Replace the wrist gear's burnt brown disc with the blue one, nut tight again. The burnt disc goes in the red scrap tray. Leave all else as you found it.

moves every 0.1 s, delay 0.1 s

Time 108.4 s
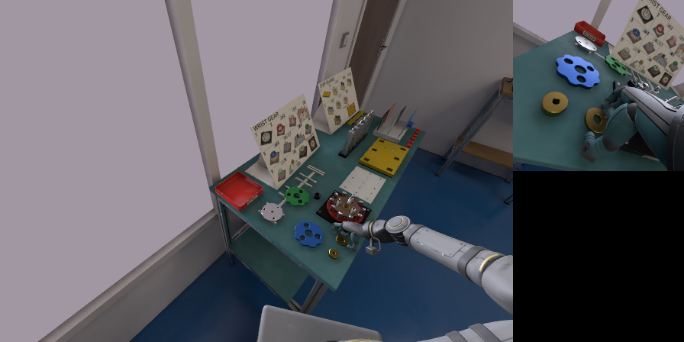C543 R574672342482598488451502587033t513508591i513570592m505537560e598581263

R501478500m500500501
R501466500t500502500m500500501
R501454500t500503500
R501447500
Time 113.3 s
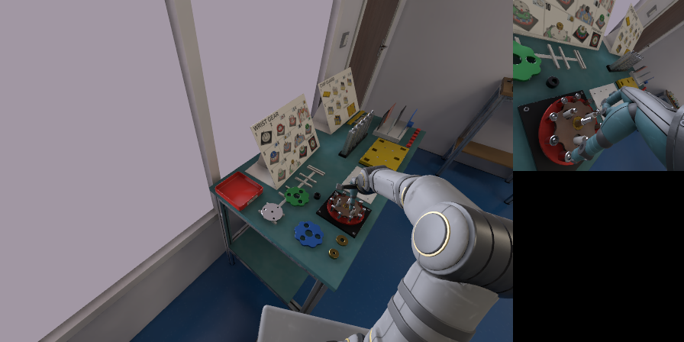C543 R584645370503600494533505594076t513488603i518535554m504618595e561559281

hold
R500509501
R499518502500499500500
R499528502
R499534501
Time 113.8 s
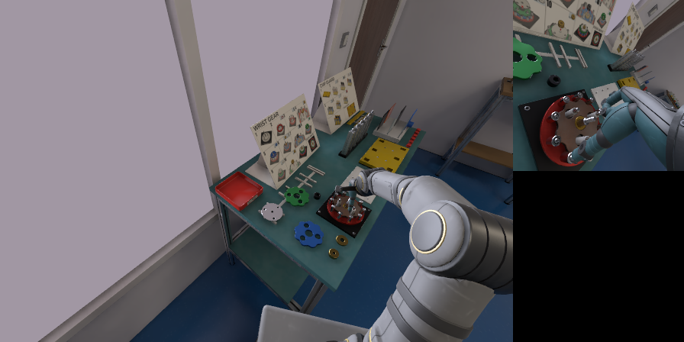C543 R584648370503600494533505594076t513488603i518535554m504618595e561560282

R499534500
R500531500
R500525500
R500518500
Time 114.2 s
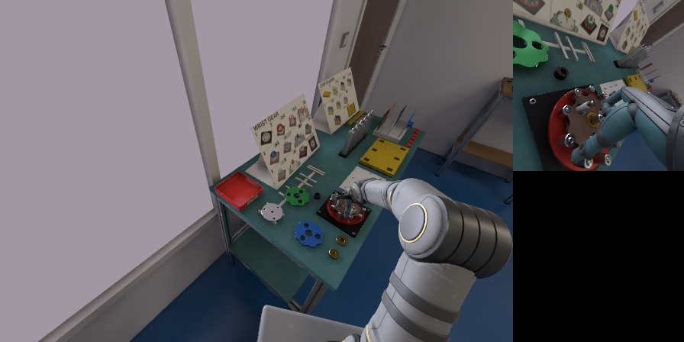C543 R584659371503600494532505595076t513488603i518535554m504618595e561563287

hold
hold
hold
hold
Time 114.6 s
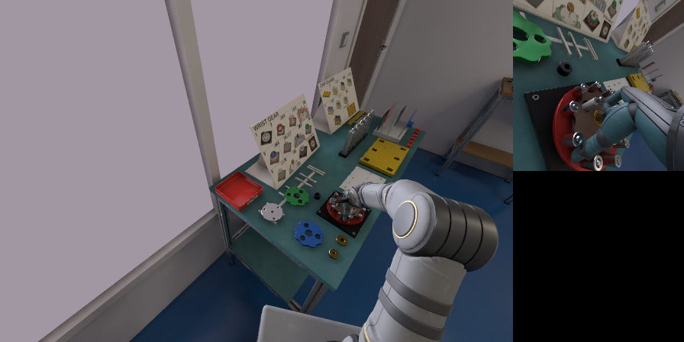C543 R583662371503600494532505595076t513488603i518535554m504618595e561564289

R501500500
hold
Rt500510502m500494503
Rt499512502m499491506
R500500500t499511502m499490506
Rt500510501m499490505
Rt500511500m500490505
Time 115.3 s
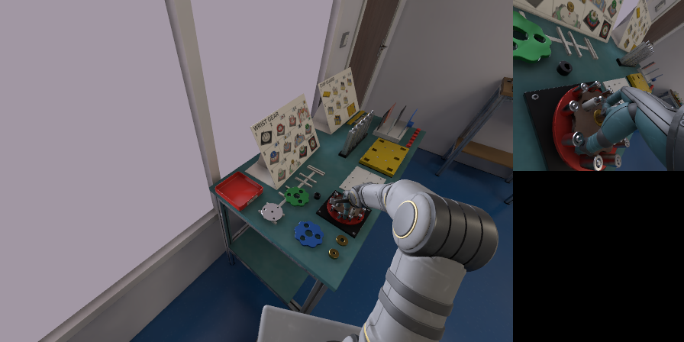C543 R584662371503600494532505595063t512498605i518535554m503610600e561564289

Rt499511500m500490505
Rt498512500m500490504
Rt498516500m500490504
Rt499518500
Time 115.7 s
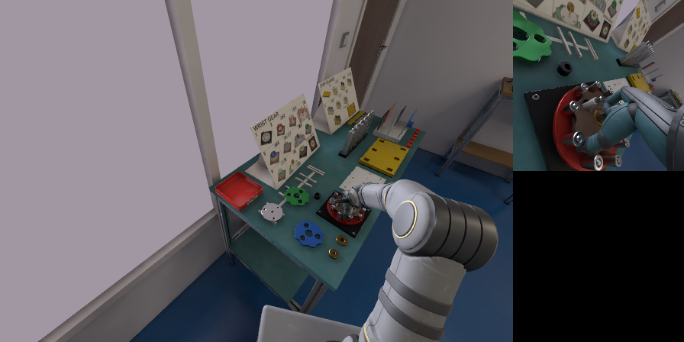C543 R583662371503600494532505595060t512500604i518535554m503609601e561564289

hold
Rm500489505
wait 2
R501496500
R501491500
R501484500
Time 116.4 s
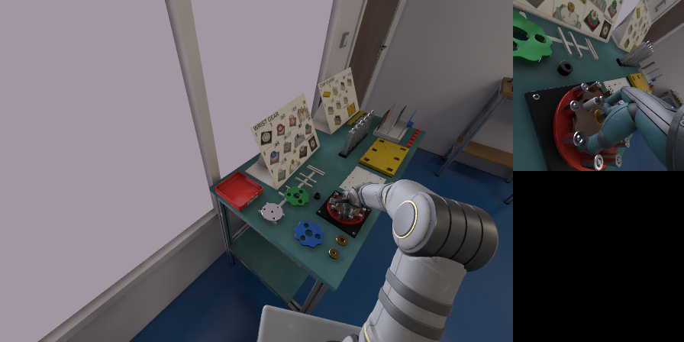C543 R583662370503600494532505595059t512501604i518535554m502609601e561564289

R501478500
R500475499
R500474499
R499469499
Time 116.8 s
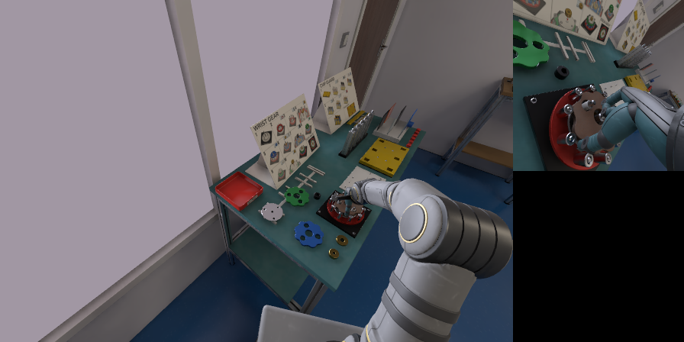C543 R583657370503600494532505595058t512502604i518535554m502610600e561562286

R498463500
R491457501500499500500
R481457503500497500500
R463467506500494500500
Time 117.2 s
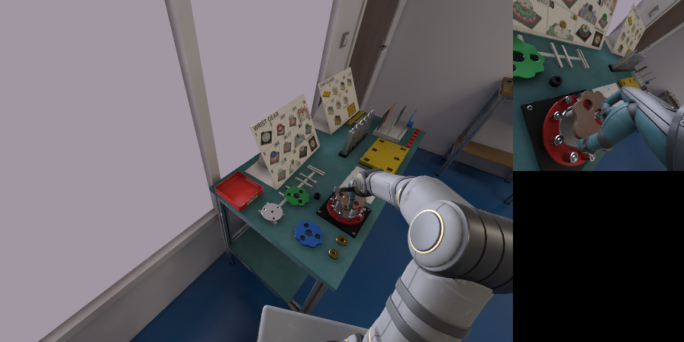C543 R582644370503600494532505595058t512502604i518535554m502610600e559558279

R447481509500491500500
R434492511500489500500
R429497513500488500500e487500506
R427499513500488500500
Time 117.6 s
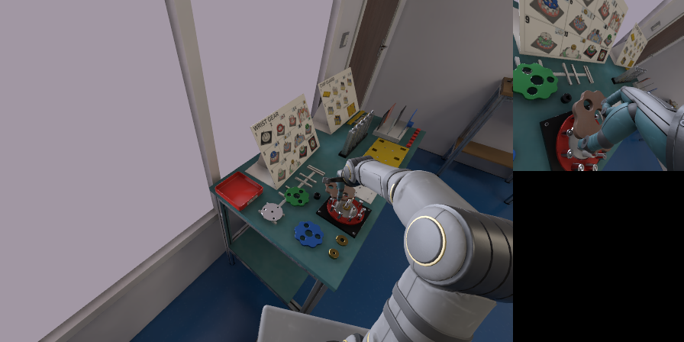C543 R568638373504600494524505597058t512502605i518535554m502610600e555557278

R427499513500488501500
R427499513501488500500
R427499512501488500500
R427500513501488500500
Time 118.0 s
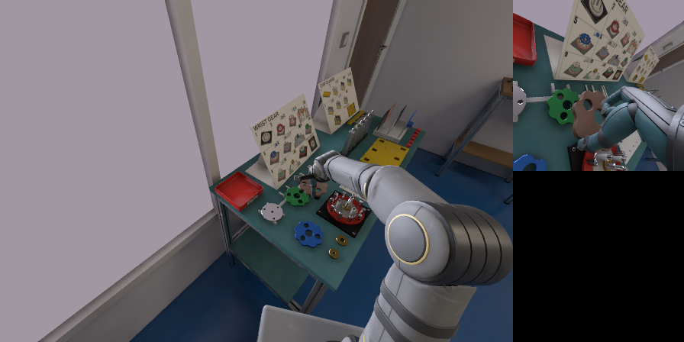C543 R545638377504600495511505599058t512502605i518535554m502610600e551557282

R426500514500488501500
R427500516500488501500
R428499517501488500500
R429499519501488500500
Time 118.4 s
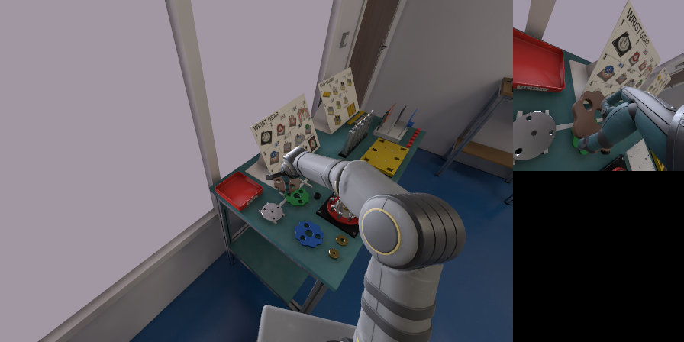C543 R522638381505600495498505600058t512502605i518535554m502610600e546561288

R430499521501488500500
R430501522501488501500
R432505522501489501500
R438517521501490500500
